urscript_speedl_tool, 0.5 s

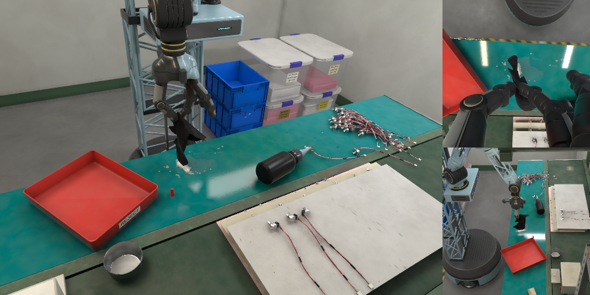R -98 448 737, 2 100 1, 89 -2 46, 0, tips 0 -11 176, 30 94 176, 0 10 178, -30 94 176. Camera 633, 4 61 80, 100 -6 0

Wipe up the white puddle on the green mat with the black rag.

speedl(in_tool([0.000, 0.000, 0.000, 0.00, 0.00, 0.00]), a=5)
rq_move(255)
set_thumb([0.000, 0.000, 0.000])
set_index([0.000, 0.000, 0.000])
set_middle([0.000, 0.000, 0.000])
set_ring([0.000, 0.000, 0.000])
